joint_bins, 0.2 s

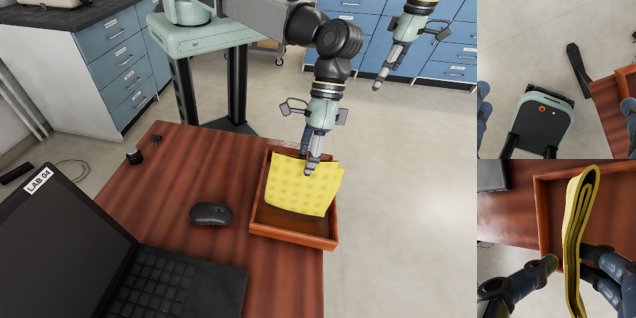R joints -1 90 230 -19 -73 -132, 774 -231 161, 30 -30 -90, -65 63 -43, 15, tips 0 -7 145, 12 25 146, -12 25 146. L joints -4 99 212 0 -99 114, 672 125 239, 0 0 -100, 34 -94 0, 126, tips 0 75 145, 12 -74 147, -12 -74 147. Torso joints 624. Camera 967 -532 532, -58 37 -73, 52 85 1

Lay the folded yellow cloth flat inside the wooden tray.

122 119 115 125 135 137 1 128 128 128 128 128 128 128 128 128 128 128 128 128 128 128 255 128 128 128 128 128 128 128 128 128 128
